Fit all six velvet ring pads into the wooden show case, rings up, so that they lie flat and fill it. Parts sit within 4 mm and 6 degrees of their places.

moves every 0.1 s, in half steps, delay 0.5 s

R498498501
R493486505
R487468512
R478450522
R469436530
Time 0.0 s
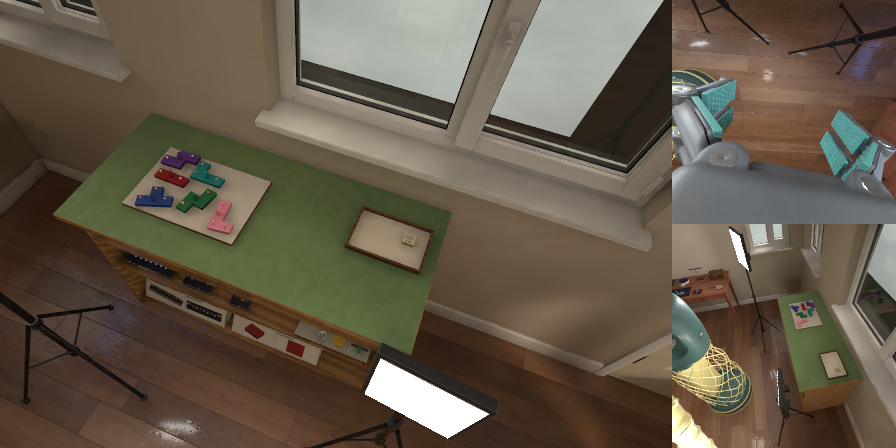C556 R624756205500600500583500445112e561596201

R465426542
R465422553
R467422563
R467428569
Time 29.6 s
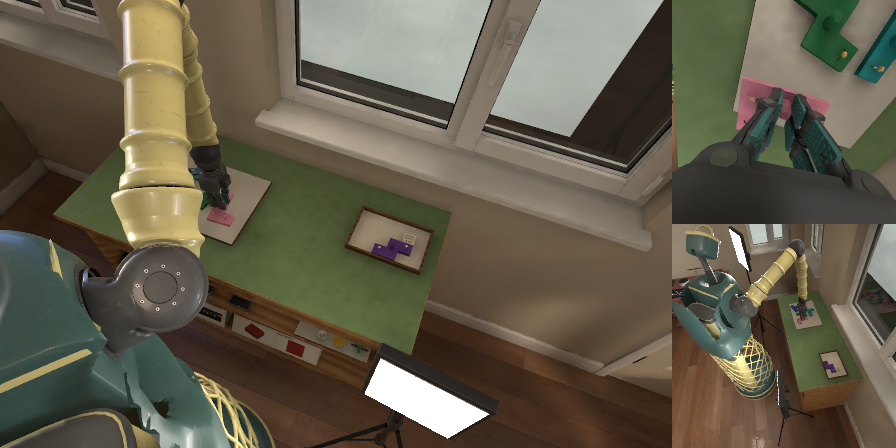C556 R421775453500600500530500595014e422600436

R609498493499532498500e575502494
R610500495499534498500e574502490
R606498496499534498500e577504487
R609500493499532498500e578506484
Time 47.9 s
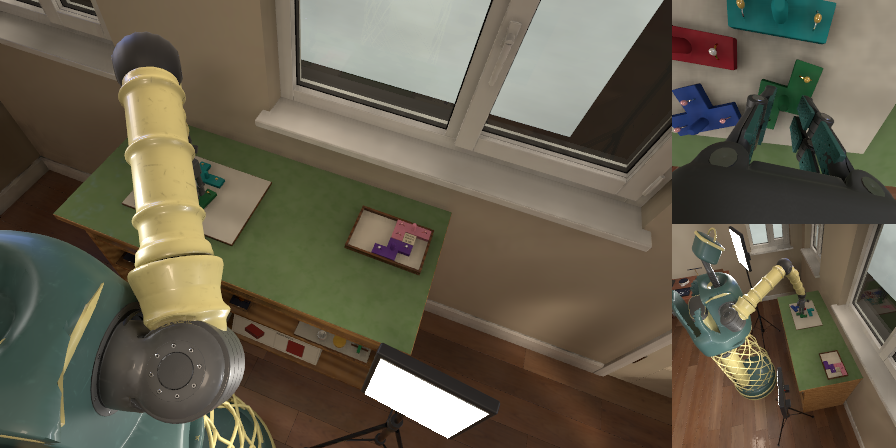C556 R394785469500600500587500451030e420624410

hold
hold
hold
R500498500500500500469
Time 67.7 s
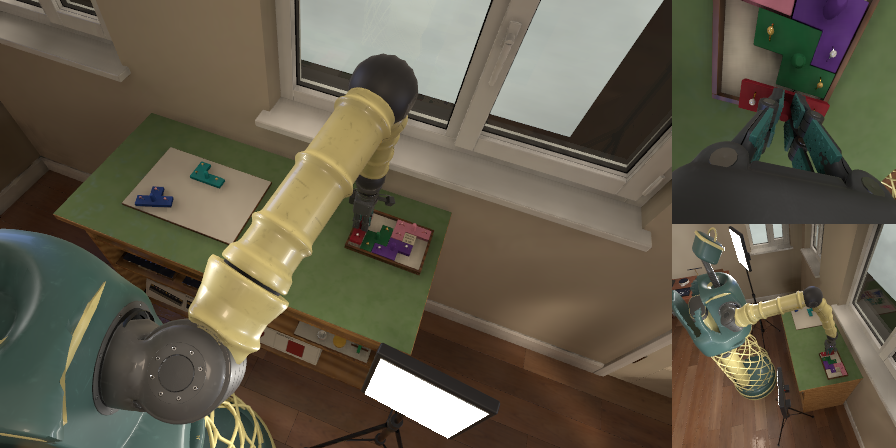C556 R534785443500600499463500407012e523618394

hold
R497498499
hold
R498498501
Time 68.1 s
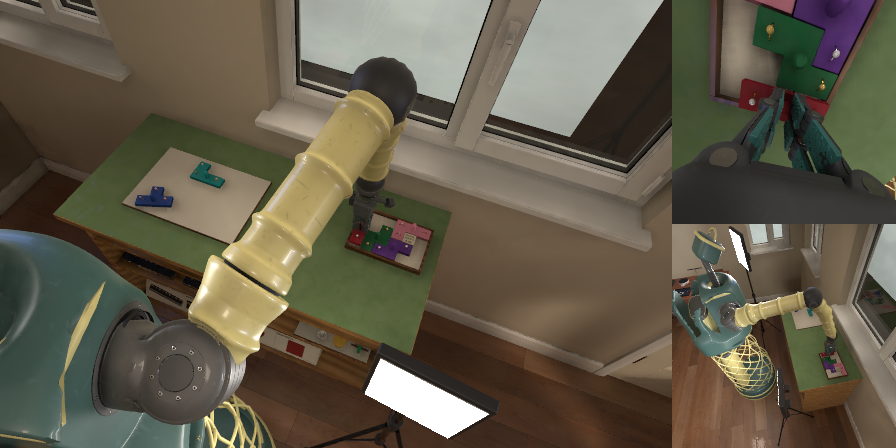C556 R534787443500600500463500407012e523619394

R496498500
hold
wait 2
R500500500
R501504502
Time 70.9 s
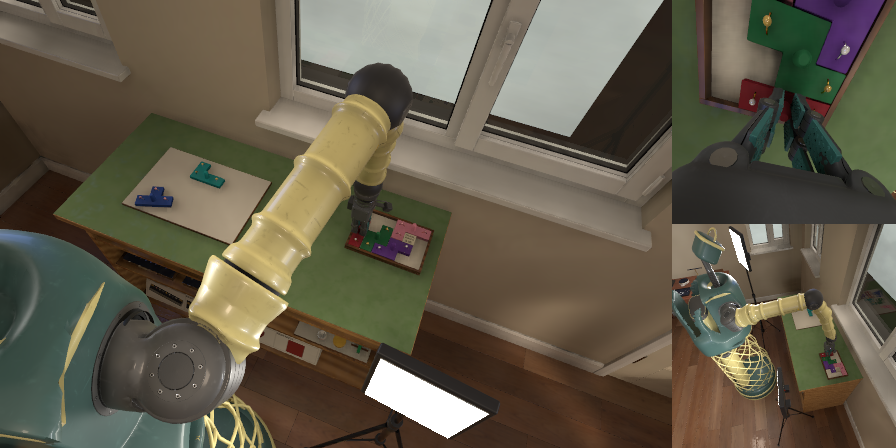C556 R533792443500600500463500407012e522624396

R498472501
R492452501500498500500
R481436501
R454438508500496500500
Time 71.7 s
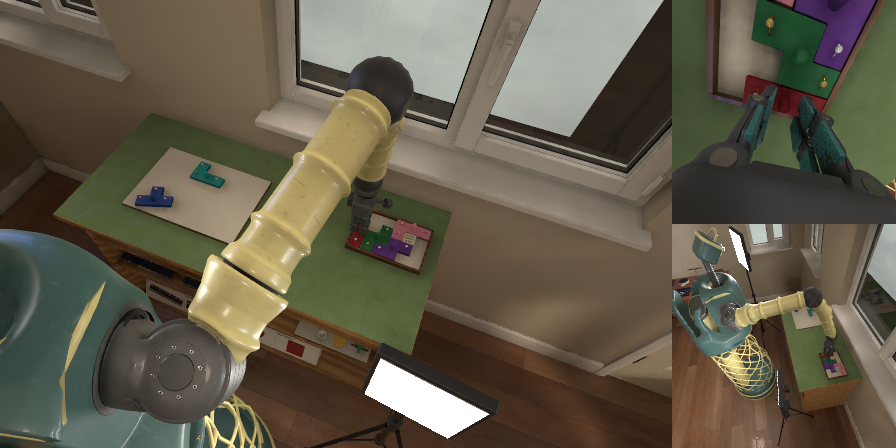C556 R532786443500600500464500407030e521618395

R395498516500492500500
R392500515500492500500
R392500515500492500500e425496523
R393500513500492500500e430498519
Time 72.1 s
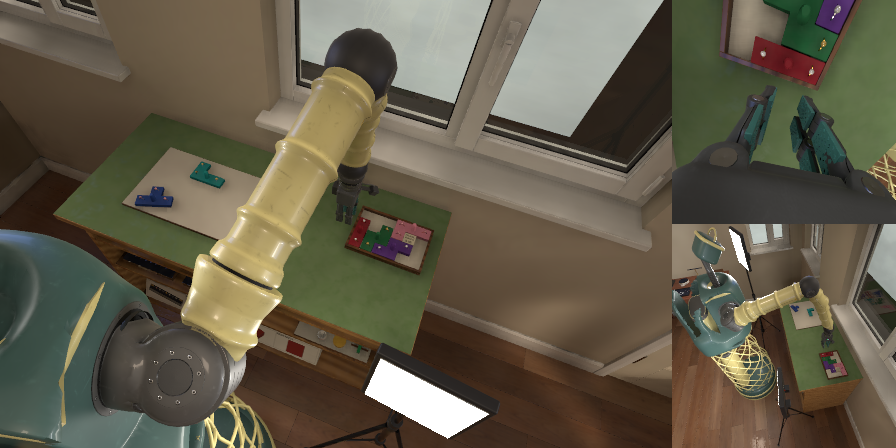C556 R517776446500600501468501405030e511608396

R395498512501490502500e428498518
R395500512501492502500e422498516
R392500511500492500500e423502513
R392498511500492500500
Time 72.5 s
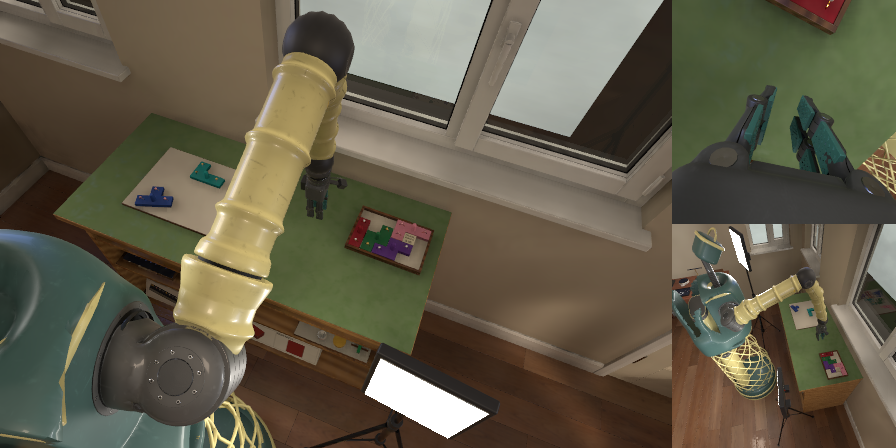C556 R494775449500600500473500404030e493606403

R393496513500492500500
R396498514500492500500
R394500514501492502500
R397500513501492502500
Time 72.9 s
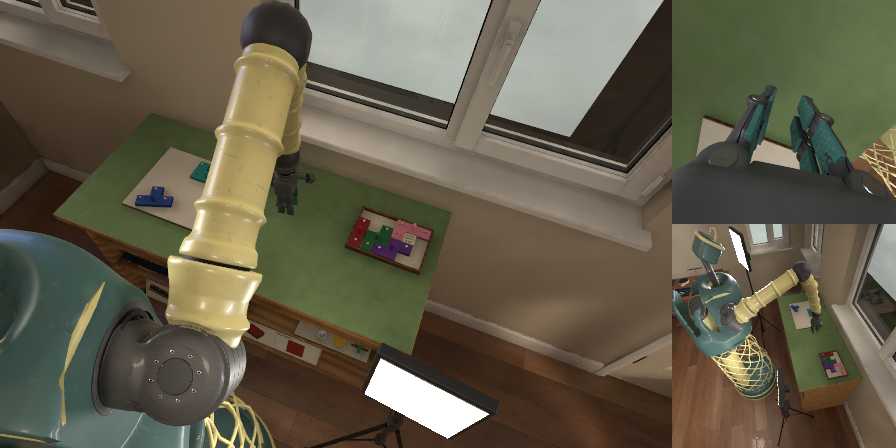C556 R471775452500600501480501402030e476606407

R399500512500492500500e439510503
R397500513500492500500e442512501
R397500513501492502500e437514499
R397500513501492502500e434514496
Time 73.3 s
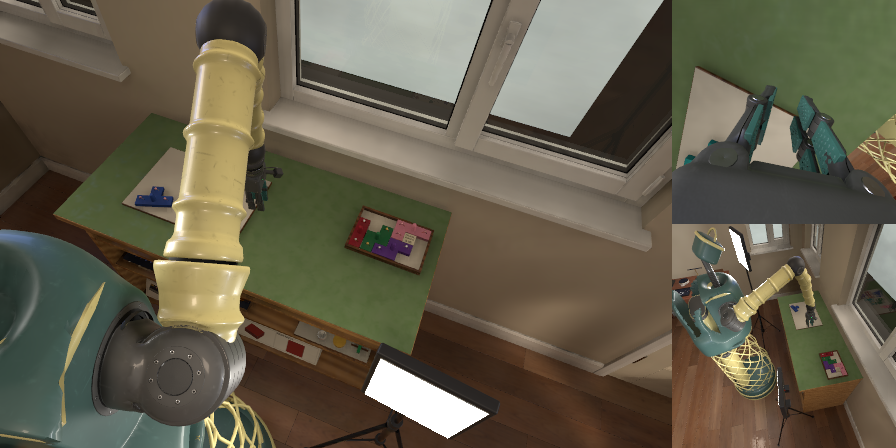C556 R447775454500600500486500401030e457606409

R396496514500492500500e436514495
R396498514500492500500e440518496
R396502514501490502500e457526500
R394502514500492500500e479532506
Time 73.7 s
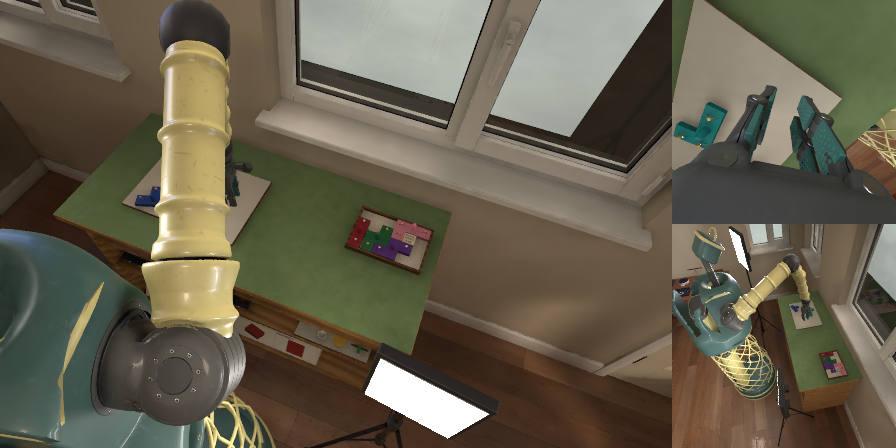C556 R424775457500600500492500400030e443608410

R392500515500492500500e489538511
R391500518501492502500e494544513
R394504514501492502500e498554516
R406508514501494502500e500556515
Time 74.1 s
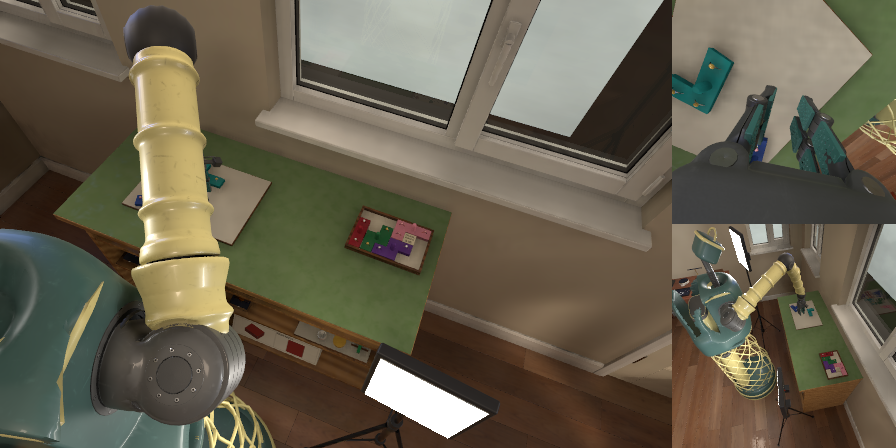C556 R401775460500600500498500400030e428612409

R425514511501494502500e500558515
R451520507e506554515
R473524502e504540509
R489518500e497520503
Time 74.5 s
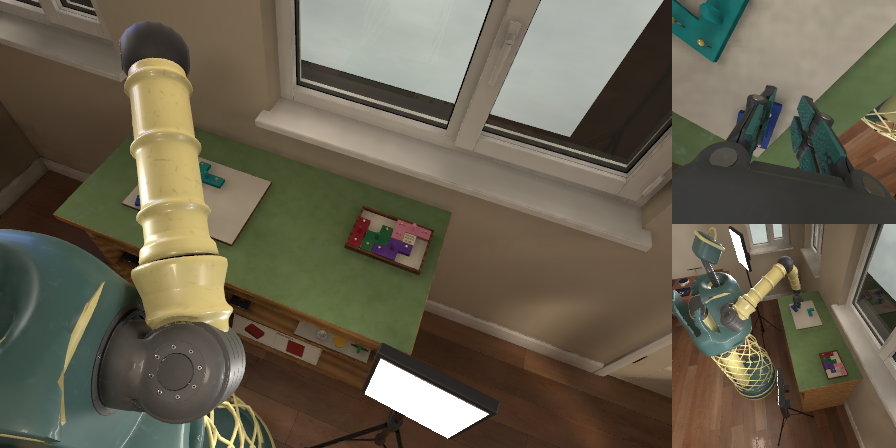C556 R377775464500600500504500400030e425620411

R495510498e496510501
Re500502500
hold
hold
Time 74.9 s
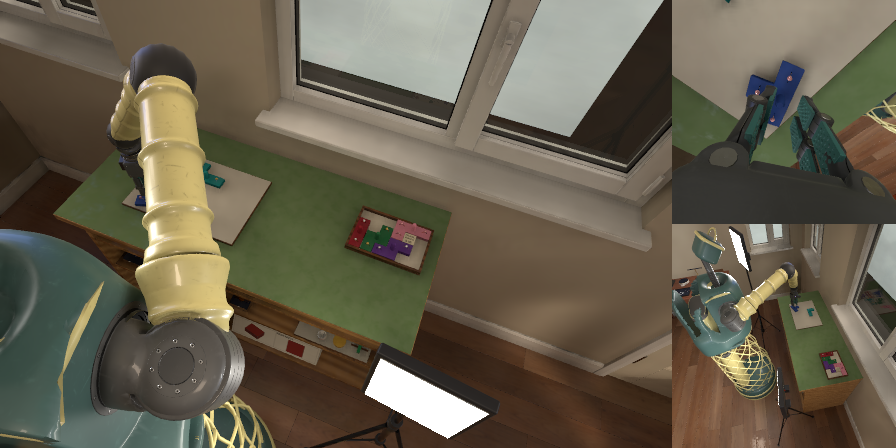C556 R361778466500600500509500400030e425633414

hold
hold
hold
R502500499
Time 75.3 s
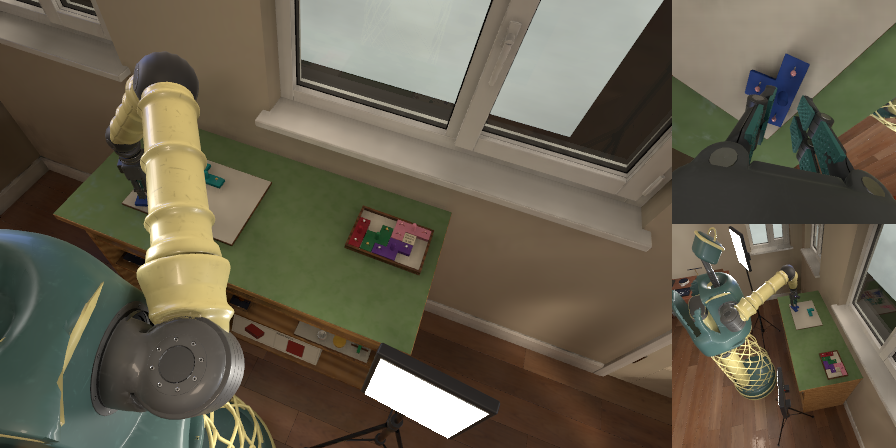C556 R359781466499600500509500400030e424636414

hold
R502500499
hold
R500500500
hold
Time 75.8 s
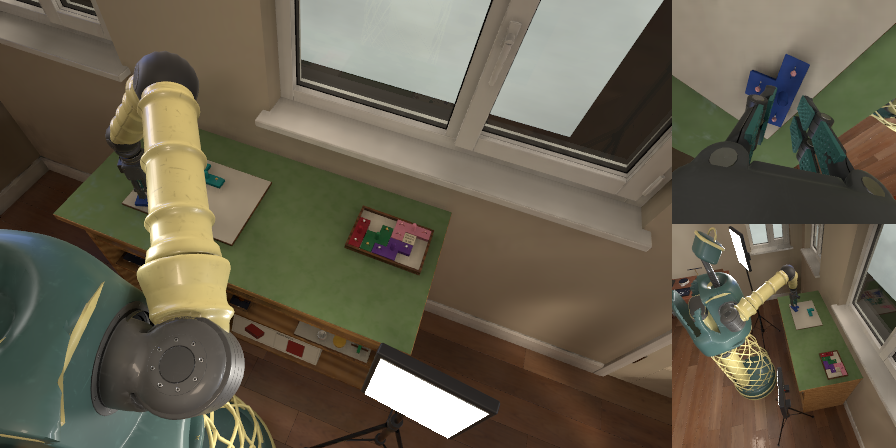C556 R359781466499600500509500400030e424636414

R500506500
R499518503
R500528504
R500534504
R498532501e501530504
R499524498e506524504
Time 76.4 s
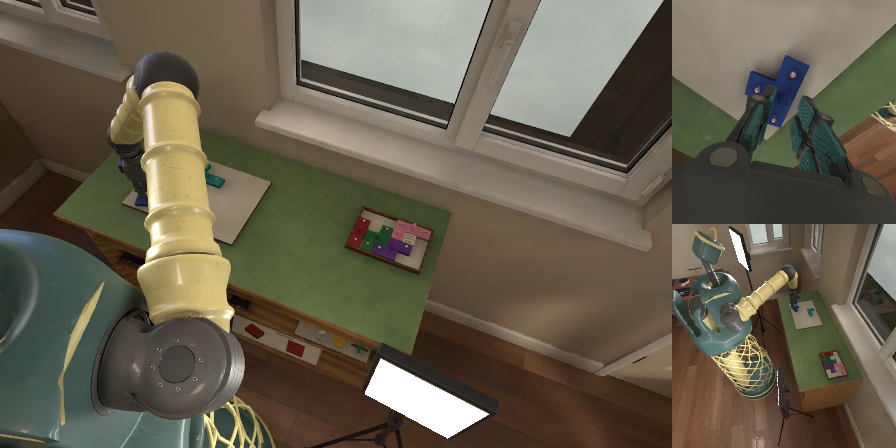C556 R359781466499600500509500400030e424636414

R500514500e509520505
R500506500e515514505
Re512508504
hold
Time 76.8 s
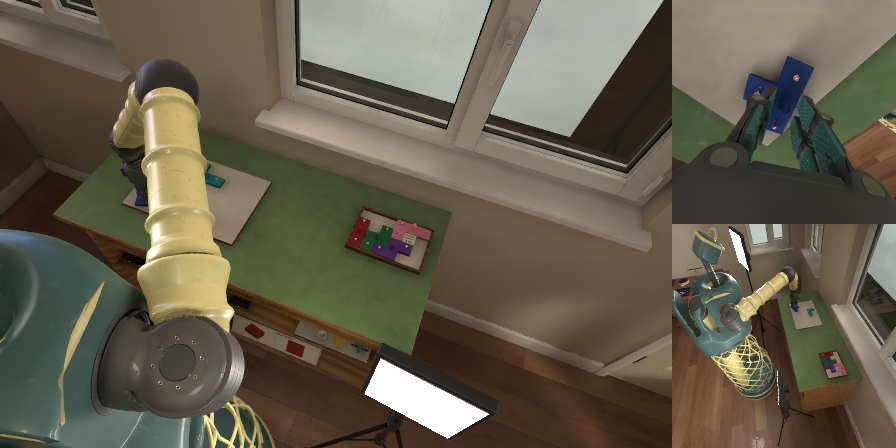C556 R359787467499600500509500400030e423641415

R499500498
hold
hold
R500500500500500500469
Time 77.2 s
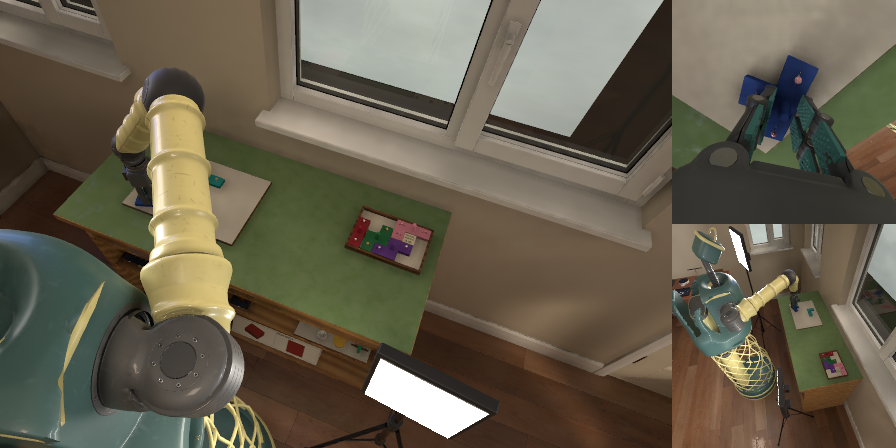C556 R359790467499600500509500400030e425646416

hold
hold
hold
hold
hold
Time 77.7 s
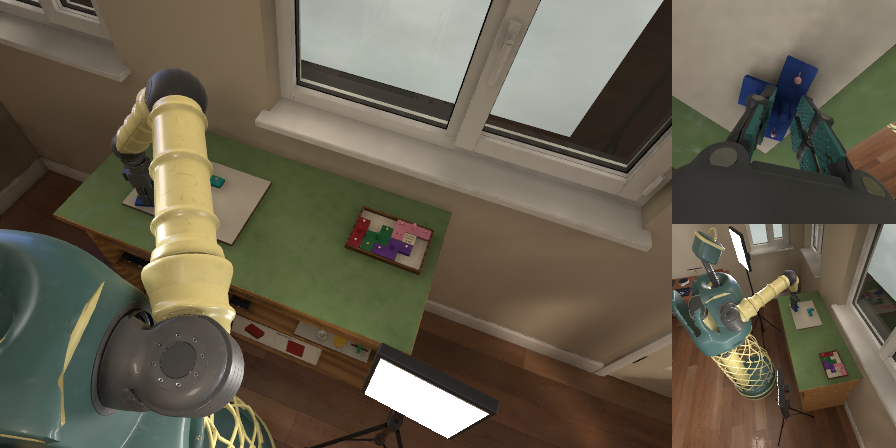C556 R359790467499600500509500400030e426646416

R501492497
R501476497
R504454500
R511434500500496500500e520444496
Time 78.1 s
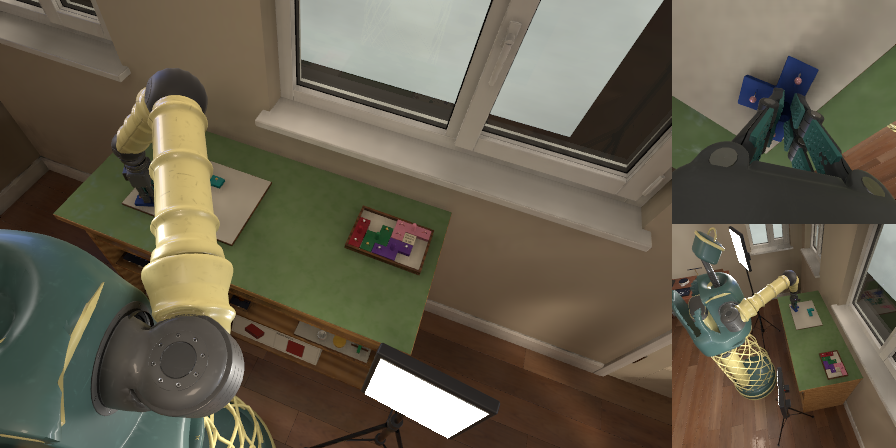C556 R359790467499600500509500400012e426646416

R529428497500488500500e540440499
R557436497499476498500e563444501
R576456496497466499500
R587478497498462501500
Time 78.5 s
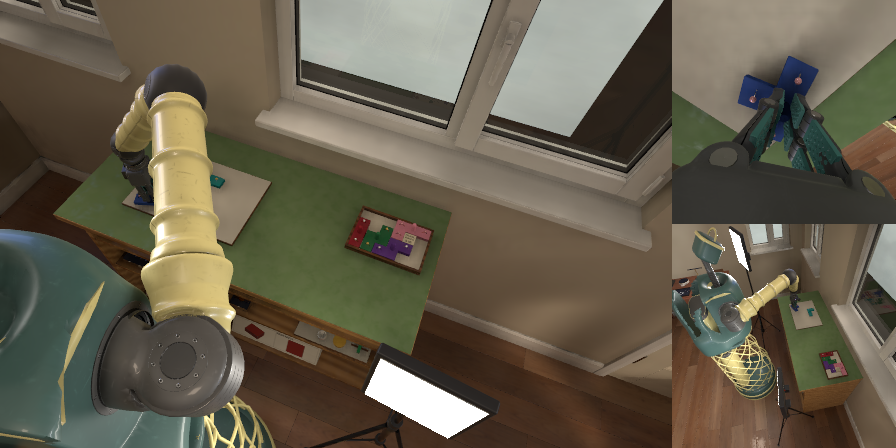C556 R359787466499600500509500400012e426644416

R592494498500460500500e588484504
R593498495500462500500
R592500493499462498500
R592498493499462498500e583494497
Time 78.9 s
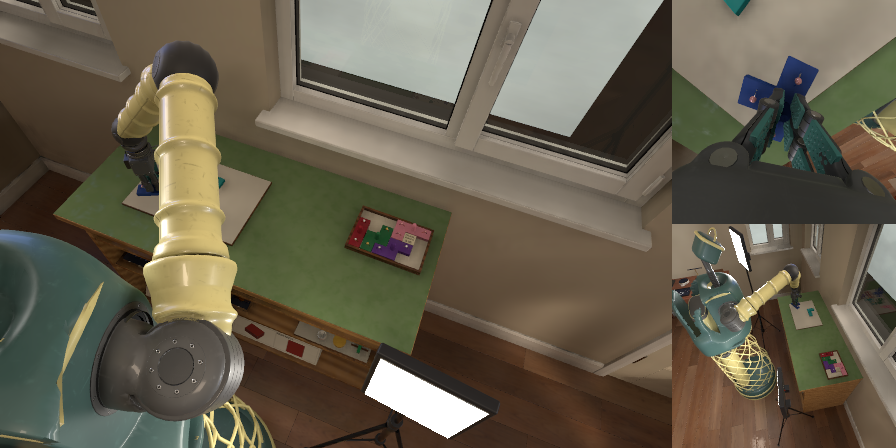C556 R368773466500600501522501402012e434631415

R594500493499462498500
R593500495498462501500
R593498495498462501500e585498487
R592498493500462500500e587500485
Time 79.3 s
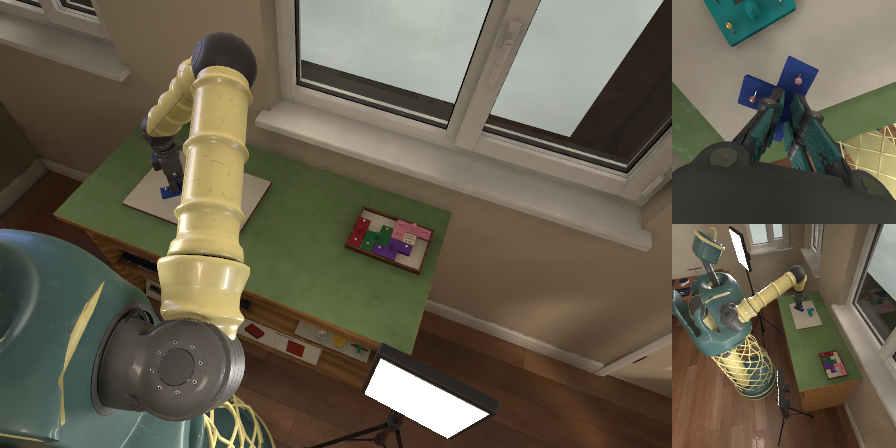C556 R388771465499600501549501413012e453626416

R592498493499462498500e584504484
R594500497499462498500e581504481
R592502498500462500500e578506480
R591502496500462500500e578504475
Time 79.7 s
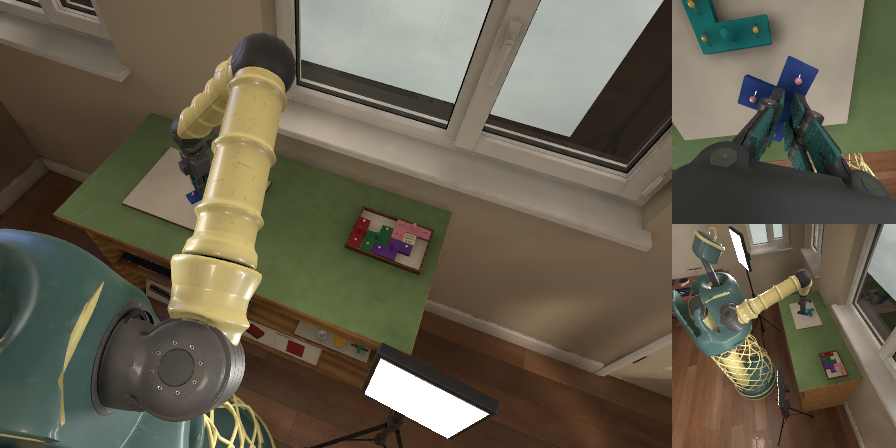C556 R409771464499600500573501431012e471624415

R591498496499462498500e578506473
R589498497499462498500e578506469
R589498497500462500500e574506468
R588502493500462500500e571510467
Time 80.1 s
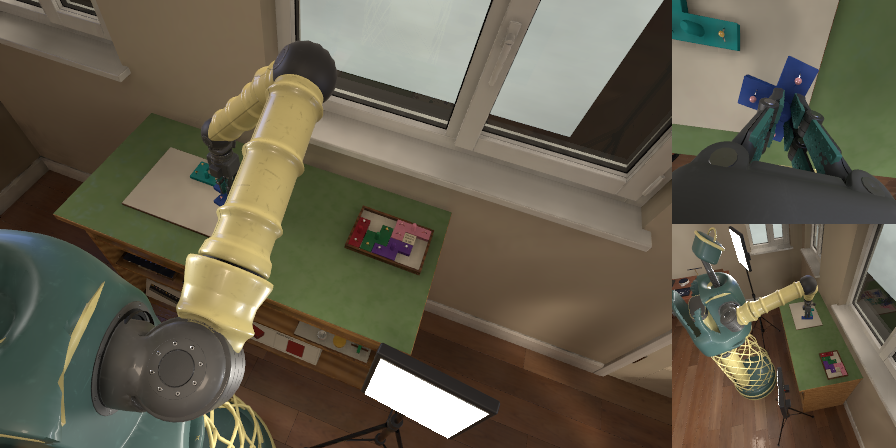C556 R429771463499600500589500455012e490625411

R590500492500462500500e569506464
R592498493500462500500e569508462
R591496496500462500500e568510460
R592500498501462497500e565514459
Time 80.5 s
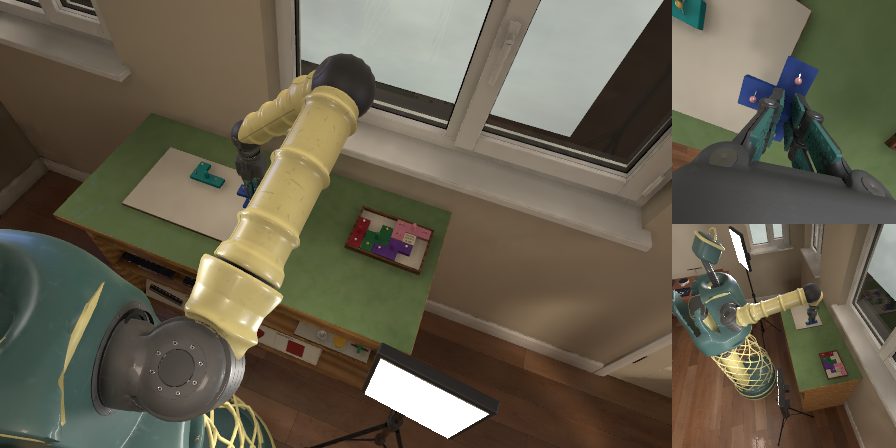C556 R449771462500600500599500484012e507626405

R590500499501462497500
R594498497500462500500
R595496496500462500500e561512452
R595498495500462500500e557518454
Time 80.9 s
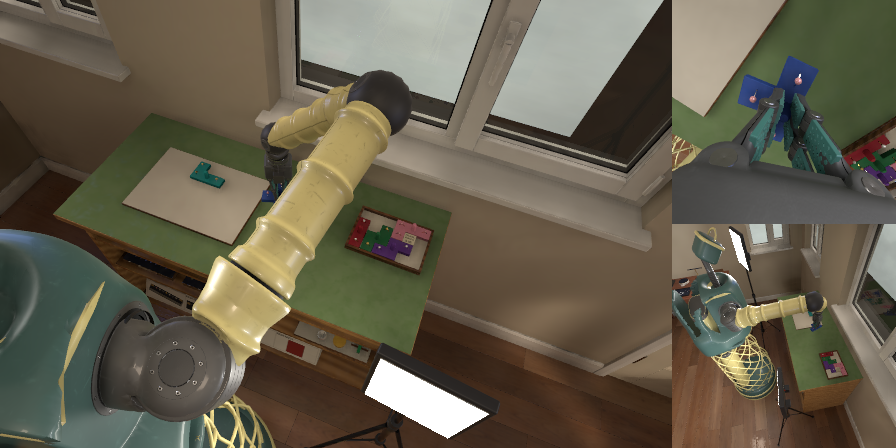C556 R469771461499600500599501513012e523628397

R594500497499462498500e551518456
R591500496499462498500e548520457
R588500495500462500500
R588500495502462499500
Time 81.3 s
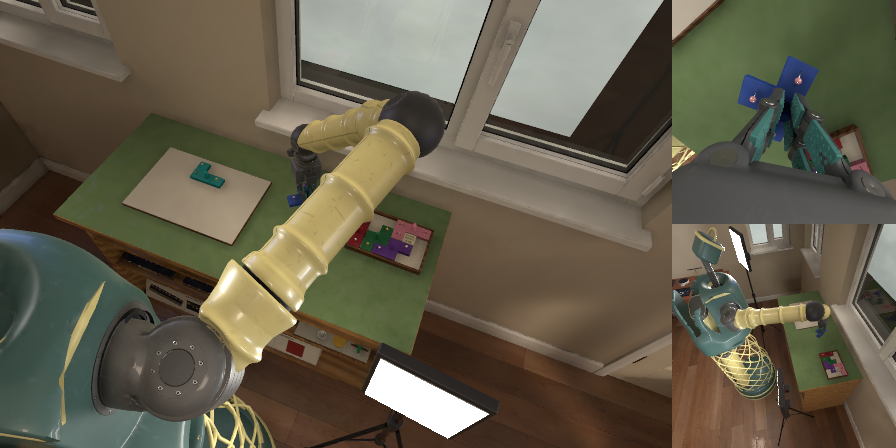C556 R490771460500600500591500541012e537631388

R588500495502462499500
R591500496499462498500e536520460
R588504495499462498500e533524463
R588510495500462500500e530528467
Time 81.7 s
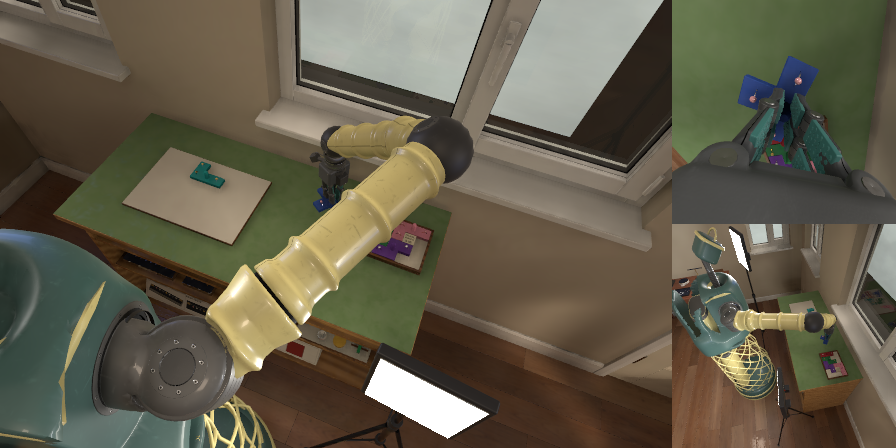C556 R511771459500600499575501566012e549635378

R582520495502466499500e523530476
R568538497501472497500e513536488
R547550499501480497500e503534501
R523550499500490500500e497528508
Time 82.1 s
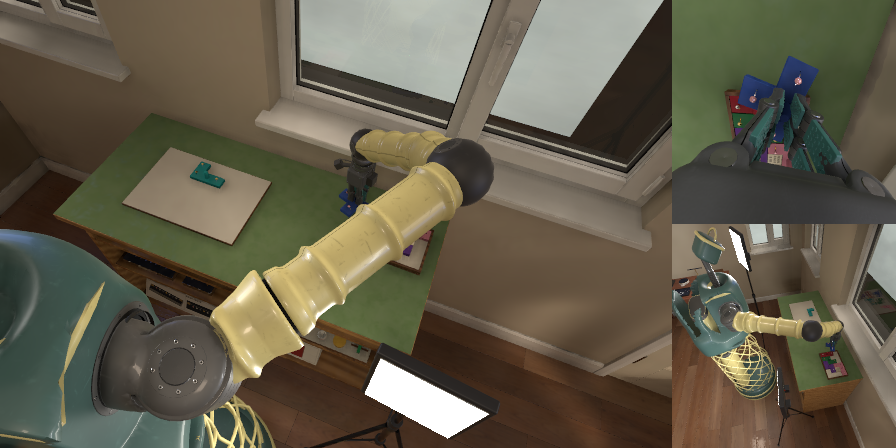C556 R531771458500600500553500585012e557639369

R504538500500496500500e494522511
R497524499e496514506
R497512497
R497506499
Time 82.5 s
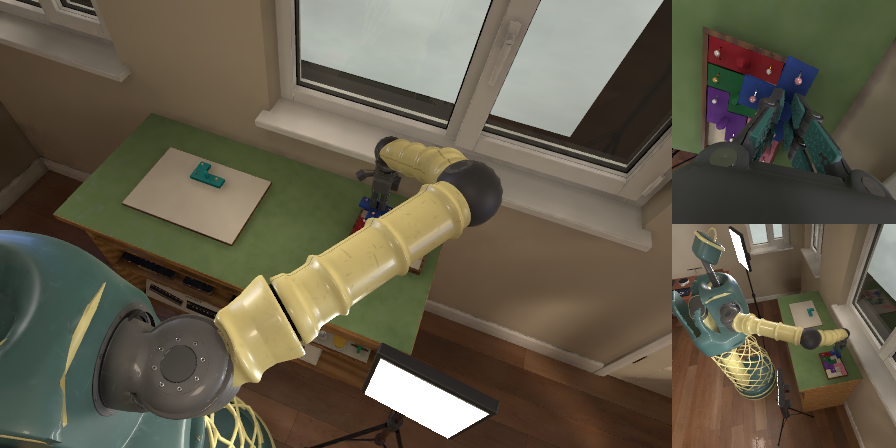C556 R548778457500600500531500595012e562646363

hold
hold
hold
hold
